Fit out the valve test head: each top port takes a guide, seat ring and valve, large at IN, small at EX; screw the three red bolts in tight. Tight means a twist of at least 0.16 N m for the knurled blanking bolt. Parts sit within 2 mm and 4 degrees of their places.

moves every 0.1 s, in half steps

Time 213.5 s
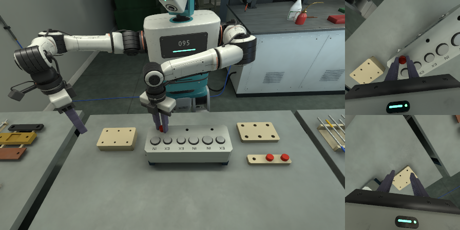C545 R402613352500600500436500577055e371560419 L476636363500600500580500440025e549564382

L503500503500610500500
L503500503500610497500
L504500502499610499500
L504500502500610500500
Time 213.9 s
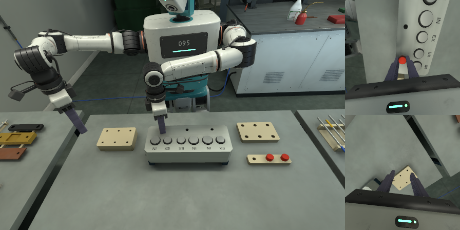C545 R402613352500600500436500577055e371560419 L476636363499600500510500401025e549566382

L504498502499610499500
L504498502499610499500
L504498502499610499500
L504498502499610499500
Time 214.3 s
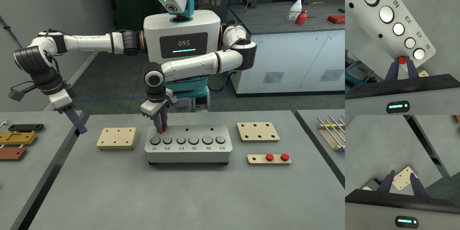C545 R402613352500600500436500577055e371560419 L476637363500600500434500425025e549568382

L503498500500610500500
L503498500500610500500
L503498500499610499500
L503498500500612500500
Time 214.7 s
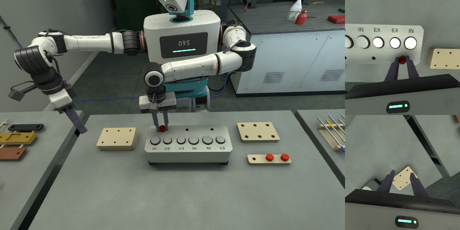C545 R402613352500600500436500577055e371560419 L476637363500600500400500497025e549569382

L503498500500612500500
L503498500500612500500
L503500500499612499500
L501500499499596499500
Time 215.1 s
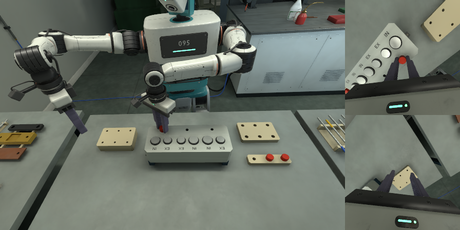C545 R402613352500600500436500577055e371560419 L476636363500600500430500571026e549570381

L500500500500554500500
hold
hold
L500500500500502500517
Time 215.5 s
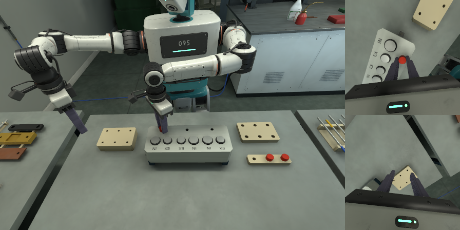C545 R402613352500600500436500577055e371560419 L476636363500600500448500585025e549570381

hold
hold
hold
L500498500
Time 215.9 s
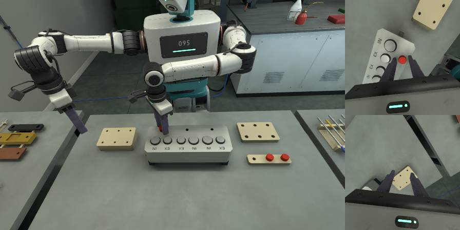C545 R402613352500600500436500577055e371560419 L476636363500600500448500586042e549570381

L500482500
L501464499
L524464494500488500500
L556478488500474500500
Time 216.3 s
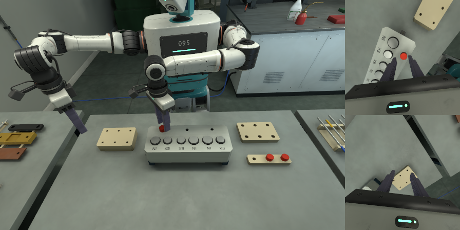C545 R402613352500600500436500577055e371560419 L480630363500600500443500582042e551567381

L573490483500466500500
L578496482500464500500
L578500482500464500500
L578504482501466499500
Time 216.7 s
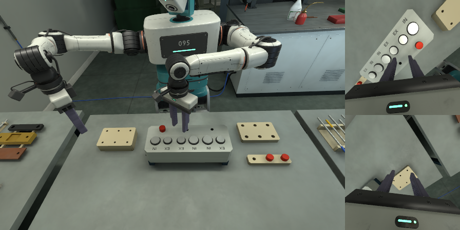C545 R402613352500600500436500577055e371560419 L497630359500600500423500564042e567567381

L579506483501466499500
L579504483501464499500
L578504482500464500500
L578504482500466500500
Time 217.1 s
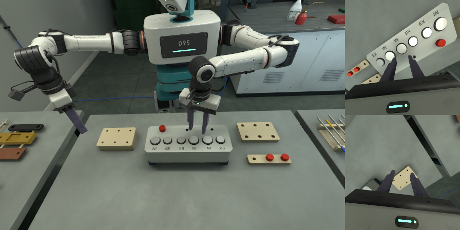C545 R402613352500600500436500577055e371560419 L514631355499600500409500541042e582568383

L578504482501466499500
L579504483501466499500
L579504483501466499500e557498524
L578504482500464500500e552494526
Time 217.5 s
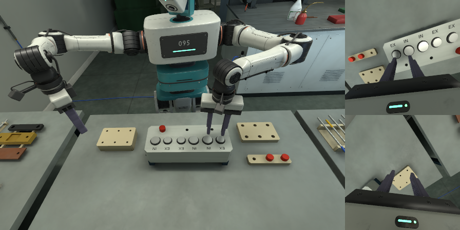C545 R402613352500600500436500577055e371560419 L532631351500600500401500516042e595568388

L576502480500464500500
L578504482500466497500
L579506483500466497500
L578508482500466500500
